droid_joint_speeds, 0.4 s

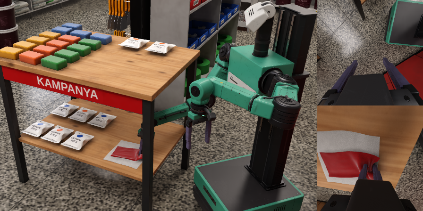R joints 22 0 6 55 2 -67 128, 491 -270 342, 16 5 -99, -71 70 -8, 17. L joints 101 59 -93 124 97 -95 -15, 418 191 698, -1 6 -100, -98 -19 0, 78. Torso joints 464. Camera 986 1228 1502, -31 -82 -48, -94 35 2

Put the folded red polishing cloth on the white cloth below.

[-0.12, -0.06, 0.01, 0.19, -0.05, -0.07, 0.02, 0.49, 0.00, 0.00, 0.00, 0.00, 0.00, 0.00, 0.00, 0.02, 0.000]
